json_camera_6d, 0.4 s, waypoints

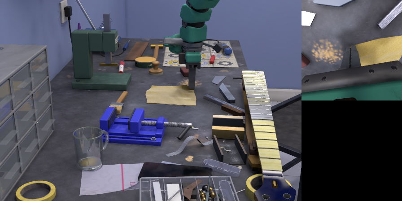R 138 -54 1520, 1 93 37, -2 37 -93, 2. Camera 527, -1 -93 -37
{"arm": {"position": [0.138, -0.054, 1.520], "rotation": [1.000, 0.000, -0.027, -0.025, 0.373, -0.927], "gripper": 0.002}}

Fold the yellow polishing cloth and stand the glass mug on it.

{"arm": {"position": [0.108, -0.076, 1.468], "rotation": [1.000, -0.001, -0.017, -0.015, 0.466, -0.885], "gripper": 0.001}}
